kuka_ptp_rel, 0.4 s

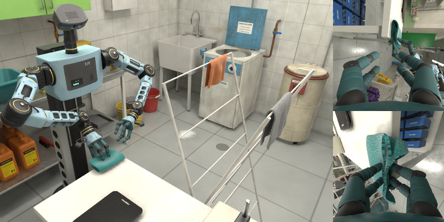R joints 83 47 -125 131 11 -74 -70, 439 -152 879, 71 0 -71, -71 0 -71, 10, tips 19 -17 130, 19 9 127, -19 10 127, -19 -16 130. L joints 34 57 -79 115 -37 9 -100, 381 10 893, 29 -91 -31, 10 -29 95, 40, tips 19 28 132, 19 -28 131, -19 -28 131, -19 28 131. Torso joints 732. Camera 1311 -775 1701, -54 69 -48, 78 63 2

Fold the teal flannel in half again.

R: PTP_REL {A1 0.01, A2 0.08, A3 0.03, A4 -0.67, A5 0.04, A6 0.71, A7 -0.19}
R: GRIP(32.1)
R: SET_thumb({thumb_x 0.0, thumb_y -24.6, thumb_z 4.9})
R: SET_index({index_x 0.0, index_y 30.3, index_z 6.8})
R: SET_middle({middle_x 0.0, middle_y 28.7, middle_z 7.1})
R: SET_ring({ring_x 0.0, ring_y -29.7, ring_z 8.1})
L: GRIP(40.6)
